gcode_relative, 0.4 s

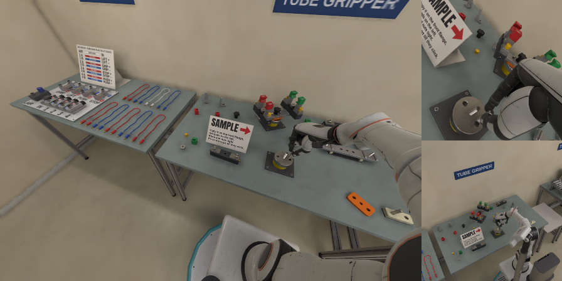R 519 -22 123, 1 1 -100, 86 50 1, 0, tips 22 51 176, 24 77 178, 9 64 89, -14 61 79, -31 59 72. Base. Camera 13 185 643, 61 25 -76, 38 -93 0

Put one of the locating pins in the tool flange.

G91 G1 X-3.3 Y-4.2 Z-1.3 A0.1 B-0.7 C0.0 S0.5
